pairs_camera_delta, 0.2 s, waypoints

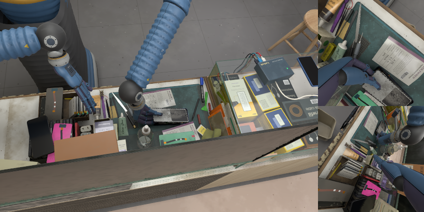R -365 -44 876, -55 60 58, 82 51 25, 32, tips 62 120 84, 27 162 110, 4 172 117, -18 163 112. L -6 41 1019, 75 27 60, 65 -46 -61, 0, tips 16 -30 144, 22 -45 142, 6 -43 141, -10 -48 135. Camera 962, 10 -44 -89

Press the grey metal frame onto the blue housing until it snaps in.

R: position x=+0 y=+1 z=+0 rotation rx=+0.1 ry=+0.0 rz=+0.0 grip=+1 thumb thumb_x=+0 thumb_y=+0 thumb_z=+0 index index_x=+0 index_y=+2 index_z=-2 middle middle_x=+0 middle_y=+1 middle_z=+0 ring ring_x=+0 ring_y=+0 ring_z=+0 | L: position x=+1 y=+3 z=+8 rotation rx=+0.6 ry=+0.0 rz=+0.0 thumb thumb_x=+2 thumb_y=-36 thumb_z=-6 index index_x=-3 index_y=+15 index_z=-9 middle middle_x=+0 middle_y=+5 middle_z=-4 ring ring_x=-1 ring_y=+1 ring_z=+0
